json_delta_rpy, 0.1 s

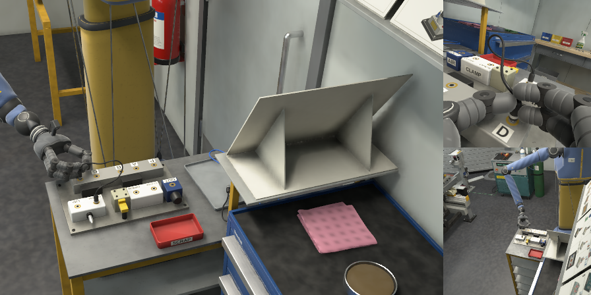R 666 -564 80, 97 19 -15, 21 -96 15, 0, tips 0 -12 159, 15 4 159, -15 12 161. Base. Camera 1937 -1088 1116, -63 52 -57, 60 80 6

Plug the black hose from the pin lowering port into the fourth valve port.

{"arm": {"position": {"x": -0.4, "y": 0.1, "z": -2.6}}}
